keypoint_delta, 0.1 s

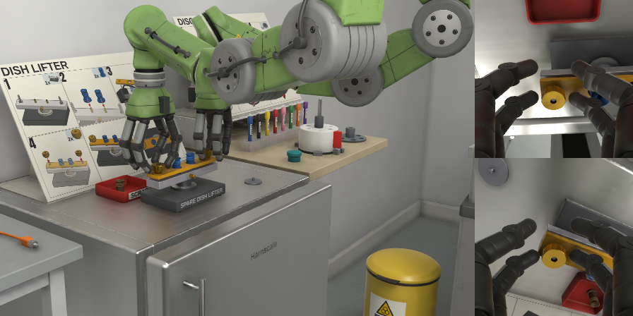R -47 334 1261, 1 100 0, -23 0 -97, 32, tips 18 -24 146, 18 24 147, -18 24 147, -18 -24 146. L -165 331 1164, 0 100 0, 67 0 74, 32, tips 19 24 146, 18 -24 147, -18 -24 147, -18 25 147. Base. Camera 422, 0 27 96, 100 -1 0

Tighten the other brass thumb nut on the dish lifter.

R501499506481501506518501495t500500500i500500500m500500500r500500500 L496500495488501514514501487t500500500i500500500m500500500r500500500 B500500500
